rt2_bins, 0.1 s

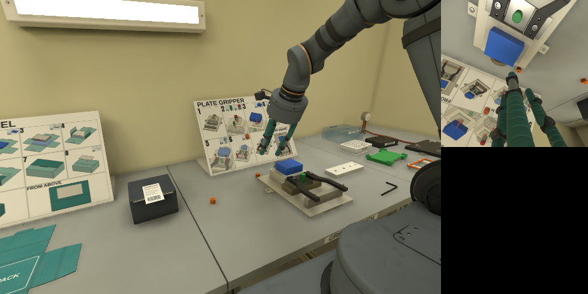R 534 -156 974, 43 0 -90, -85 33 -41, 46. Base. Camera -21 238 1222, 88 -34 -34, -38 -93 -4

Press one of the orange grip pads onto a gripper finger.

0 138 131 118 124 142 141 163 128 128 128
